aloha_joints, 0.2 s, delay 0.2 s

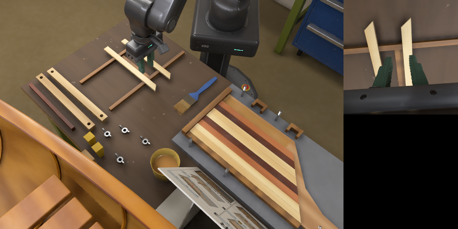R joints 29 32 102 0 44 -83, 390 -256 66, 2 0 -100, 81 -59 2, 28. Torso joints 447. Base. Camera 1040 -97 846, -52 -6 -85, -14 99 2
[0.505, 0.560, 1.787, 0.007, 0.775, -1.454, 0.25, 0.447, 0.000, 0.000, 0.000]

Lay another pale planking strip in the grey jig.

[0.652, 0.645, 1.729, 0.002, 0.770, -1.597, 0.25, 0.447, 0.000, 0.000, 0.000]
